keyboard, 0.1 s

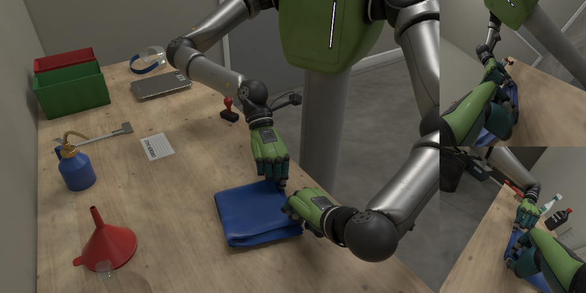R 91 549 605, 4 98 -21, 21 -21 -95, 0, tips 16 37 123, 16 57 124, 7 45 63, -10 43 56, -22 42 51. L 121 560 493, -30 90 31, 21 38 -90, 0, tips 21 -44 80, 17 -48 125, 6 -43 75, -10 -40 66, -22 -39 60. Camera 1476, -5 58 81, 100 9 0

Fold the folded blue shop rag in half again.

R> w1
